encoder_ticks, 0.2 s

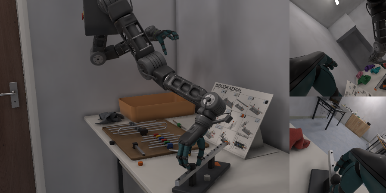R joints 25 9 68 56 -59 -83 106, 254 -670 98, -2 -2 -100, -94 -35 2, 35, tips 15 22 124, 24 72 125, 7 72 126, -10 40 66. L joints -19 26 7 135 96 -63 -58, 359 121 459, 24 -66 -71, -24 67 -70, 96, tips 15 12 123, 21 -106 124, 4 -106 125, -13 -107 122. Torso joints 617. Base. Camera -70 -1809 579, 14 97 -20, 99 -15 -4
2330,2152,2822,2689,1382,1108,3251,35,15,22,124,24,72,125,7,72,126,-10,40,66,1832,2345,2127,3582,3136,1335,1391,96,15,12,123,21,-106,124,4,-106,125,-13,-107,122,617,0,0,2048

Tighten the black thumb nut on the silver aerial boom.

2322,2139,2822,2708,1380,1130,3218,36,15,22,124,23,73,125,7,72,125,-10,40,67,1832,2344,2127,3581,3136,1336,1390,96,15,12,123,21,-106,124,4,-106,125,-13,-107,122,617,0,0,2048
